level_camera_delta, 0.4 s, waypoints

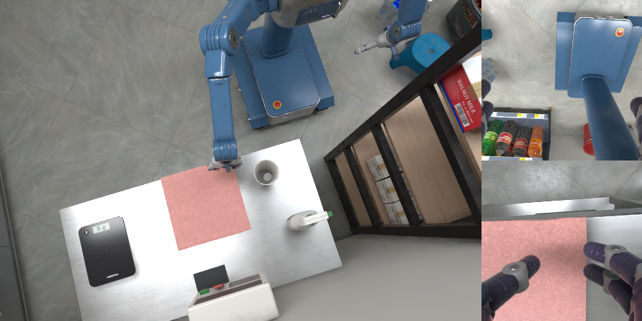R -58 1336 226, -4 100 -4, 96 5 27, 40, tips 0 -29 146, 12 28 146, -12 28 146. L 532 1362 709, -7 97 23, -96 0 -29, 126, tips 0 75 145, 12 -74 147, -12 -74 147. Camera 1396, 0 98 18, 100 0 0

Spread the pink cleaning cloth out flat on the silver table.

R505543507504499500501t500500500i500500500m500500500 L500500500
